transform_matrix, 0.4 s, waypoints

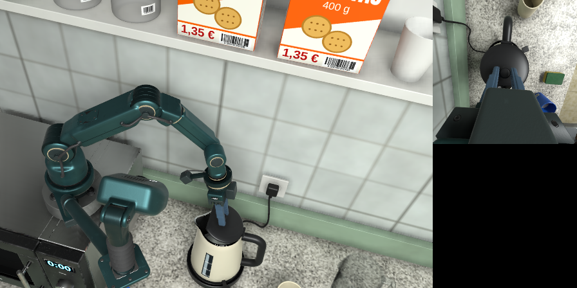R 325 -214 264, 13 -13 -98, -71 -70 0, 24. Camera -65 -681 1177, 40 56 -72, 86 -50 9
matrix: 0.690 -0.712 0.132 0.325 -0.699 -0.702 -0.135 -0.214 0.189 0.001 -0.982 0.264; gripper: 0.024

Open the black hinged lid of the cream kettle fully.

matrix: 0.685 -0.712 0.153 0.355 -0.696 -0.702 -0.151 -0.245 0.215 -0.003 -0.977 0.293; gripper: 0.021
